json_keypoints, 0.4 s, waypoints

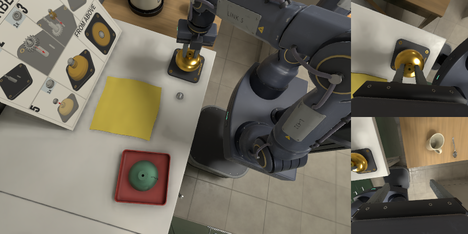R 354 -271 197, 0 0 -100, 0 -100 0, 110. L 415 -24 79, 0 0 -100, -95 -30 0, 27. Base. Camera 384 379 598, 0 -31 -95, -93 -34 11
{"right": {"points": [354.1, -271.5, 316.6, 353.9, -206.3, 196.7, 353.9, -336.3, 196.5]}, "left": {"points": [414.9, -23.4, 199.4, 392.5, -30.9, 79.4, 437.7, -16.8, 79.4]}, "base": [0.0, 0.0, 0.000]}

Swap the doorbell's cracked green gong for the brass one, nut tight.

{"right": {"points": [354.0, -271.5, 316.6, 353.9, -206.4, 196.7, 353.9, -336.4, 196.5]}, "left": {"points": [416.0, -23.9, 191.6, 406.6, -27.4, 71.6, 425.7, -21.4, 71.6]}, "base": [-0.2, 0.0, 0.000]}
